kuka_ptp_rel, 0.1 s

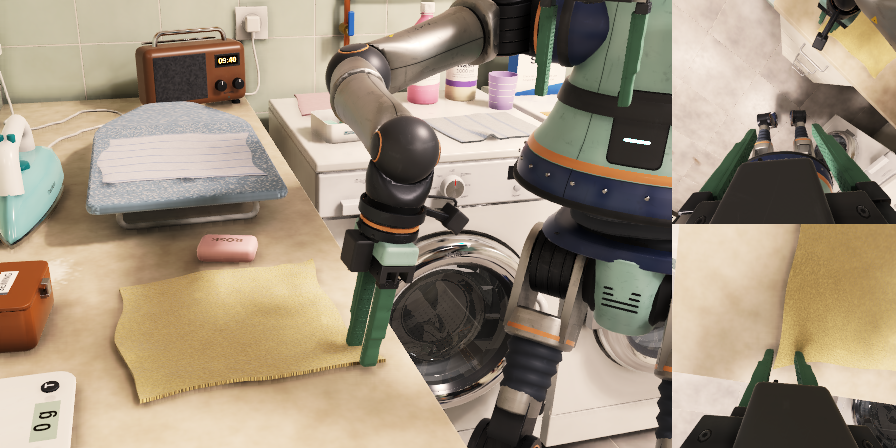R joints 78 25 -82 67 -110 90 -99, 568 -190 20, 10 -14 -99, -63 -77 4, 30. L joints 118 5 -83 87 -62 100 -94, 345 -38 282, 0 0 -100, 0 -100 0, 80. Torso joints 342. Camera 1206 145 472, -80 -46 -39, -50 86 1

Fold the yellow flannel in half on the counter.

R: PTP_REL {A1 -0.33, A2 -0.26, A3 -0.14, A4 -0.61, A5 -0.14, A6 -0.48, A7 -0.24}
L: PTP_REL {A1 -0.07, A2 -0.10, A3 -0.06, A4 -0.23, A5 -0.05, A6 0.03, A7 -0.16}
